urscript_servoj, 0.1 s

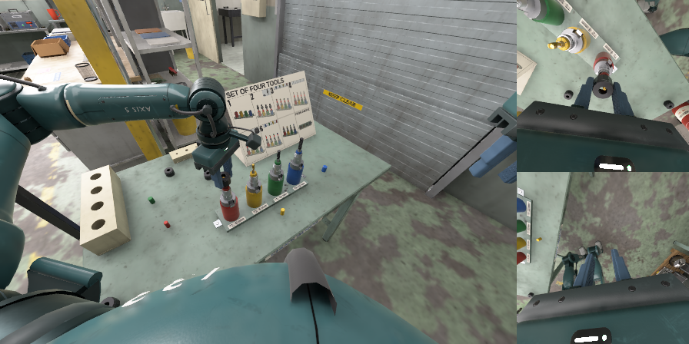R joints 112 67 -88 109 -74 108 -129, 393 -323 1104, 0 -1 -100, -12 -99 1, 31. L joints 95 47 -94 116 -87 89 145, 401 171 967, 0 0 -100, -97 24 0, 33. Torso joints 389. Base. Head 12 46. Camera 108 17 1318, 68 14 -72, 21 -98 0
servoj([1.9469, 1.1752, -1.5355, 1.9078, -1.2998, 1.8853, -2.2446]) # right
rq_move(184) # right
servoj([1.6586, 0.8237, -1.6383, 2.0318, -1.5217, 1.5455, 2.5291]) # left
rq_move(178) # left
set_torso([0.389])
set_base([0.000, 0.000, 0.0000])
set_head([0.2079, 0.8011])

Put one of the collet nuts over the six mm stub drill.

servoj([1.6493, 0.8238, -1.6437, 2.0332, -1.5340, 1.5371, 2.5306]) # left
rq_move(198) # left
set_head([0.2064, 0.7995])
